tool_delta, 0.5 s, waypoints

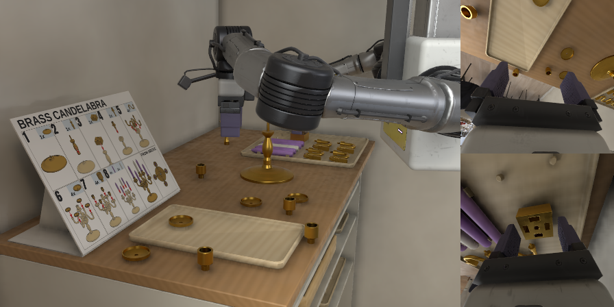R 267 412 1881, 0 100 0, 43 0 90, 68. L 5 229 1072, 0 100 0, 6 0 100, 94. Base. Camera 1321, 0 26 97, 100 -1 0

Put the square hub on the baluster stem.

R500499526500501500500 L500500500 B500500500
